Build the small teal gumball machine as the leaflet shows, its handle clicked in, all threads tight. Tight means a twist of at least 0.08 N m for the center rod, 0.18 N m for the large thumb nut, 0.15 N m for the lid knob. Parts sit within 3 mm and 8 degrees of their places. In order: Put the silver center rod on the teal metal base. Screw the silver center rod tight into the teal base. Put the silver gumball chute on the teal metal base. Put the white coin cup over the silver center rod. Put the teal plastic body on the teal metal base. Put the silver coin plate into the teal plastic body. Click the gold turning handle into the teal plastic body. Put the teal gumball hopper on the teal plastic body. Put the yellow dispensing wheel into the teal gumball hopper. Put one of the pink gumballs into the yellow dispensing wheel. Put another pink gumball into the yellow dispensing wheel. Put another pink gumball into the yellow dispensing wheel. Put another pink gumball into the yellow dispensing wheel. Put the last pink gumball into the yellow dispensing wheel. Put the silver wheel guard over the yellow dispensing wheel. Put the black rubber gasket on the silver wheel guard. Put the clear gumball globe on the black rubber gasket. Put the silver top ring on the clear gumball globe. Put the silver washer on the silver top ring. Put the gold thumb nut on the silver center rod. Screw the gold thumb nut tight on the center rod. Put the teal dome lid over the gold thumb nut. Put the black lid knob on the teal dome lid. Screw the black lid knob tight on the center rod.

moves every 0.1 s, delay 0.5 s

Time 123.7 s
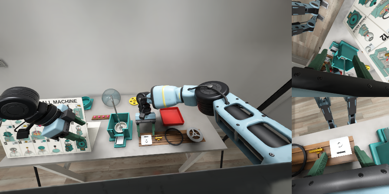C542 R502638317504582443400500492073e559559314 L433599304531594513462500593069e358548246

R500503498500500500495
hold
hold
hold
hold
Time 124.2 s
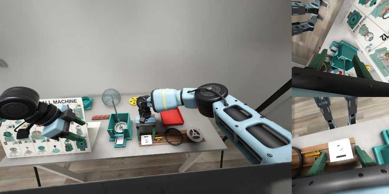C542 R502641315504582443400500492076e560561313 L433599304531594513462500593069e358548246

hold
R500500500500500500474
hold
hold
hold
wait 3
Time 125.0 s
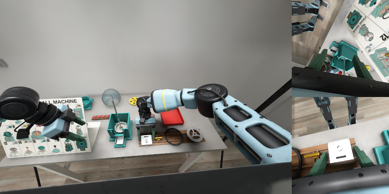C542 R502642315505582443400500492060e560562313 L433599304531594513462500593069e358548246

Re504509498
Re508517497
Re508519496
Re506518495
Re505518495
R500500500e504518495
R500498500
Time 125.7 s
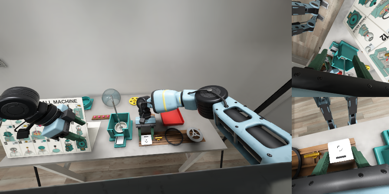C542 R502642315504582443400500492059e561565313 L433599304531594513462500593069e358548246

R500495500
R500490500
R500487500501500500500
R500484500503501500500
R499483500506500500500
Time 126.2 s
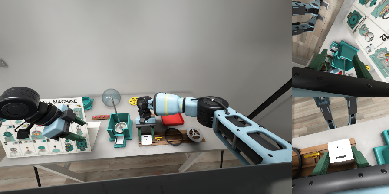C542 R502642315504582443400500492059e564574310 L433599304531594513462500593069e358548246

R499483500509500501500
R499483500512500501500
R499485500513500501500
R498485501514500502500
R498485501515500502500
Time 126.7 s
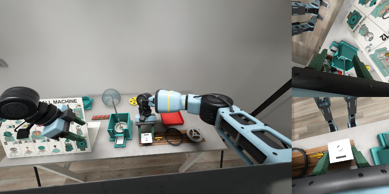C542 R502634315504585447400500492059e567569312 L433599304531594513462500593069e358548246

R499484501515500501500
R498484501515500501500
R498484501515500501500
R498484501515500501500
R498485501515499501500
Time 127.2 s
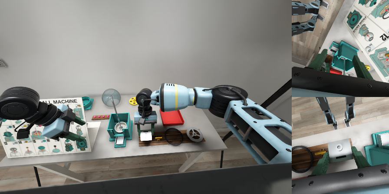C542 R501626315502596471400500492059e574560313 L433599304531594513462500593069e358548246

R496486500515499501500
R493487500515500501500
R490489500515500501500
R488490499515500501500
R487491499515500501500
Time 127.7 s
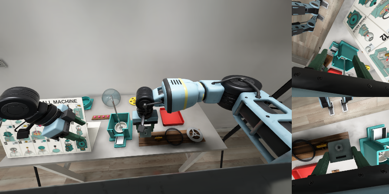C542 R500617316500600499400500492059e576551314 L433599304531594513462500593069e358548246

R486492500515500502500
R486492499515500502500
R486491499516500501500
R486491498516500501500e474486498
R486491498515500501500
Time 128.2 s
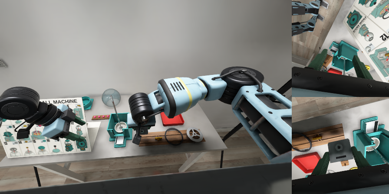C542 R494611315498596528400500492059e570545314 L433599304531594513462500593069e358548246

R485491499515500501500
R485493499514500501500
R483493499514500501500
R481495499512500501500
R477497500511500501500
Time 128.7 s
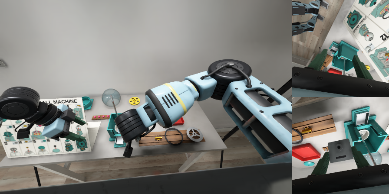C542 R487607315496584555400500492059e557539314 L433599304531594513462500593069e358548246

R476499501509500501500
R476501501508500501500
R476502500507500501500
R480504500506500500500
R485505500504501500500
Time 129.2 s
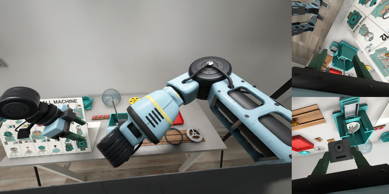C542 R475604315494566575400500492059e541538311 L433599304531594513462500593069e358548246

R491506500502500501500
R496507500
R499506500501500500500
R500504500
hold
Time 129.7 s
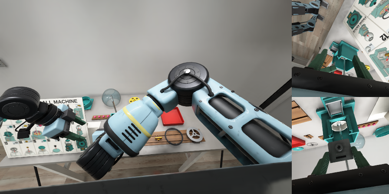C542 R465605315495558581400501493059e528541306 L433599304531594513462500593069e358548246

hold
hold
hold
R500501501
R500501502
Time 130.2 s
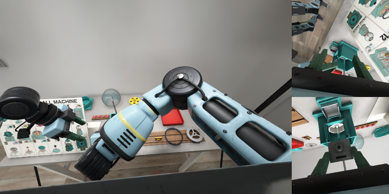C542 R464608315494557582400500493059e527543306 L433599304531594513462500593069e358548246

R500501502
R500501502
R500501502
R500501502
hold
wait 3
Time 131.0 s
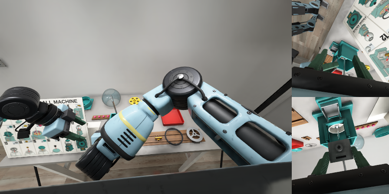C542 R464608316494557582400500493059e527543306 L433599304531594513462500593069e358548246

R500500501
R500501501
R500502500
R500503500
R500504500
R500506500
R500507500
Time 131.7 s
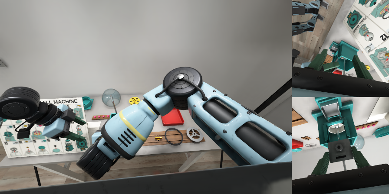C542 R464609317494557582400500493059e527543306 L433599304531594513462500593069e358548246

R500508500
R500509500
hold
hold
R500507500
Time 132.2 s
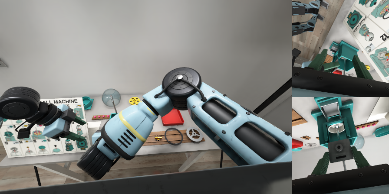C542 R464609317494556583400500493059e526543306 L433599304531594513462500593069e358548246

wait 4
R500506500
R500505500
R501504500
R501502500
R501501500
R501500500
R500499499
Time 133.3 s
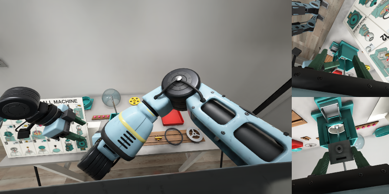C542 R464610317494556583400500493059e526544306 L433599304531594513462500593069e358548246

hold
R500499499
hold
hold
hold
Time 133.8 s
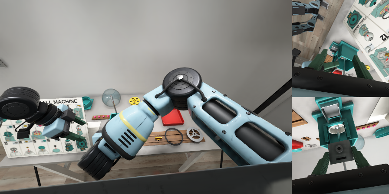C542 R464609317494557582400500493059e527543306 L433599304531594513462500593069e358548246

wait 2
R500501500
R499502499
R499503499
hold
R500501500
R500501500
hold
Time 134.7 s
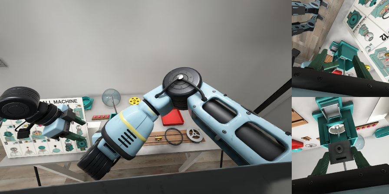C542 R464610316494557582400500493059e527543306 L433599304531594513462500593069e358548246

hold
hold
R500501499
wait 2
R500501500
R500502500e501505501
hold
R501501500e502506502
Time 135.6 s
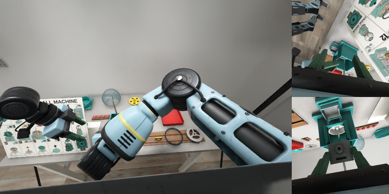C542 R464610316494557582400500493059e526544306 L433599304531594513462500593069e358548246

hold
R500501500
hold
hold
hold
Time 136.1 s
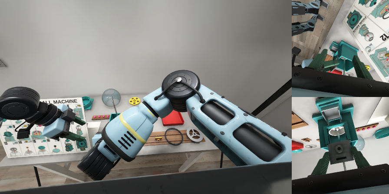C542 R464611316494557582400500493059e527546306 L433599304531594513462500593069e358548246

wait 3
R500501500
hold
R500502501
R500503501
R500504501
hold
R500505501
hold
hold
